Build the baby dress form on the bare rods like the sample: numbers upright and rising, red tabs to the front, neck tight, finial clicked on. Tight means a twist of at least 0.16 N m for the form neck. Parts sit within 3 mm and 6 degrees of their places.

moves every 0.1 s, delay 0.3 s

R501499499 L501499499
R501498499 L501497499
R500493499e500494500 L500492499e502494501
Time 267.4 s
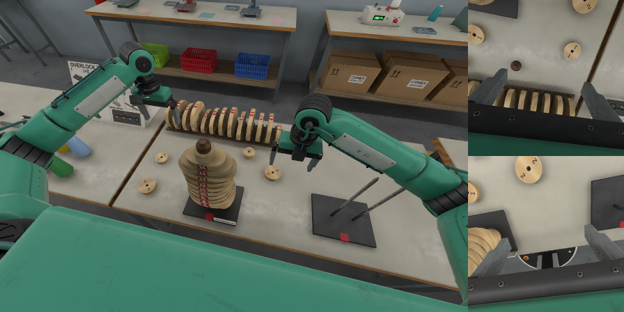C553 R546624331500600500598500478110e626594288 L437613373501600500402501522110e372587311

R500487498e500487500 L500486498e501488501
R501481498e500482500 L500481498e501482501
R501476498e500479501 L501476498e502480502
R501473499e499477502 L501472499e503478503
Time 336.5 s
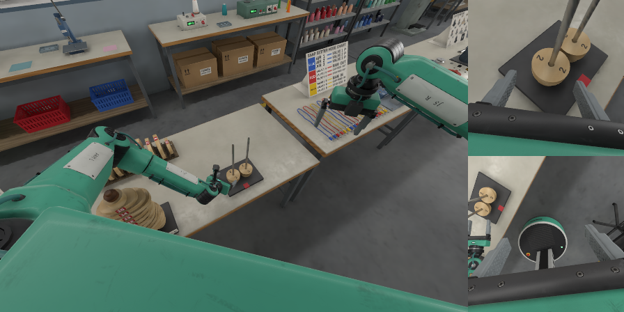C553 R582604354500600500595500470110e641564282 L493700365535564568589500455085e409600330

L486448513500499500500
L486447514e473468495
L487448515500499500500
L489449515500499500500
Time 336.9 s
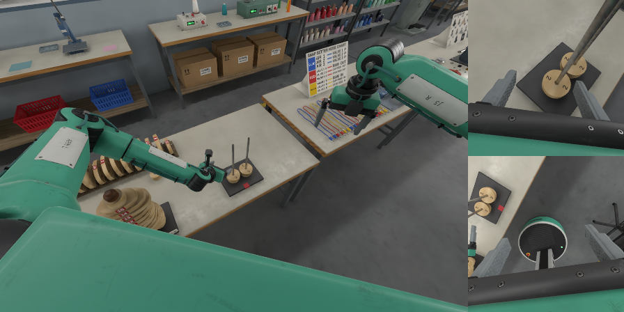C553 R582604354500600500595500470110e641564282 L487679370534564569590500456085e398585331

L492448517
L494448518500499500500
L495448520500498500500
L498453518
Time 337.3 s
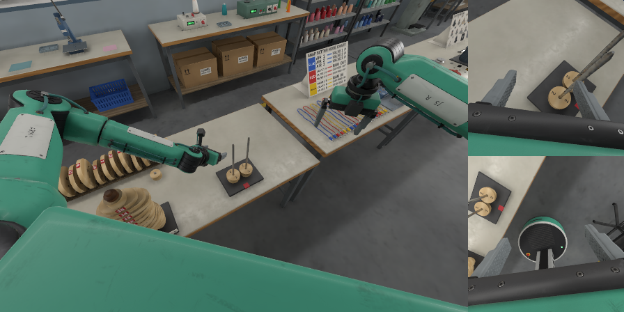C553 R582604354500600500595500470110e641564282 L482657376533564569590500457085e388571329

L499457517
L500466514
L500476510500499500500
L500485506e504489502
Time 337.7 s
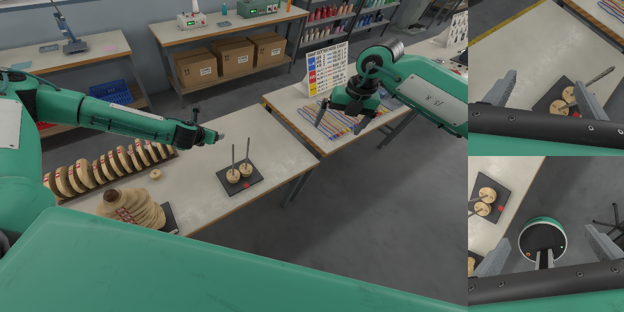C553 R582604354500600500595500470110e641564282 L480637384532565569591500459085e383557328

Le503494502
hold
hold
L500499499
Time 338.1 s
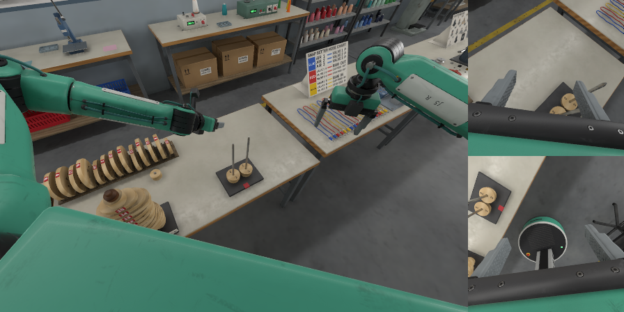C553 R582604354500600500595500470110e641564282 L480628389531565570591500459085e383549327

hold
hold
L501499498
hold
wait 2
